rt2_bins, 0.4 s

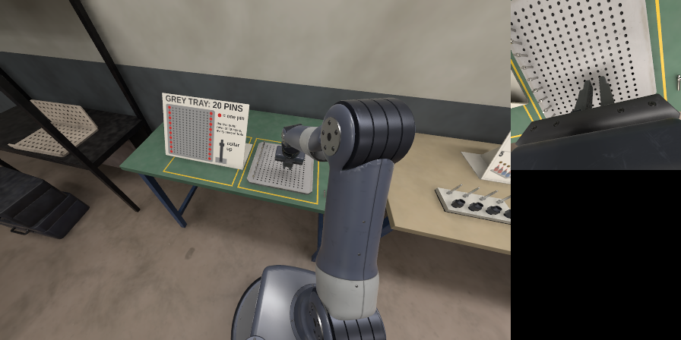R 558 162 69, 25 -1 -97, 1 -100 1, 15. Base. Camera 16 173 665, 62 16 -77, 25 -97 0

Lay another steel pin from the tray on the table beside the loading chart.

0 96 193 127 128 100 129 219 128 128 128
